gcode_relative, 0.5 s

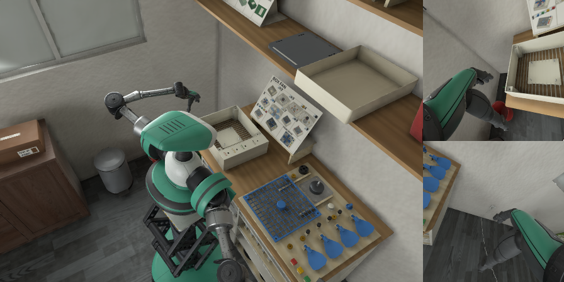R 121 -808 1069, 1 0 -100, 87 -49 1, 96, tips 15 -12 123, 23 106 124, 6 106 125, -10 40 67, -21 39 60. L 366 404 1096, 0 0 -100, -91 -42 0, 96, tips 15 12 123, 21 -106 124, 4 -106 125, -13 -107 122, -28 -104 102. Base. Camera -380 -706 2271, 42 52 -74, 78 -63 -1

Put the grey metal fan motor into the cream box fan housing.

M100 (base) 2.1 29.6 17.4
